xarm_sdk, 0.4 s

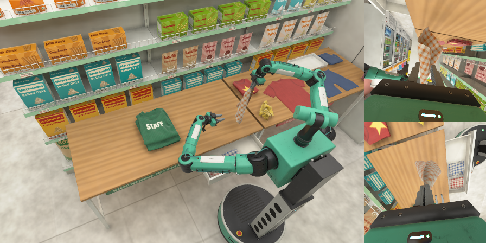R 604 -100 1227, 13 9 -99, -99 6 -12, 2. L 581 130 1016, 1 -97 -26, 100 1 1, 30. Base. Camera -305 938 2359, 56 -30 -77, -42 -90 4
right.set_servo_cartesian([604.0, -99.9, 1227.1, -173.0, 5.8, -92.9])
right.set_gripper_position(19)
left.set_servo_cartesian([581.0, 130.1, 1016.4, 178.8, 75.0, 89.3])
left.set_gripper_position(229)
base.move(0.0, 0.0, 0.0)

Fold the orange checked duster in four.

right.set_servo_cartesian([605.2, -92.5, 1259.5, -172.2, 6.1, -89.0])
right.set_gripper_position(3)
left.set_servo_cartesian([580.8, 129.8, 1015.8, 178.9, 75.0, 89.4])
base.move(0.2, -0.1, 0.0)
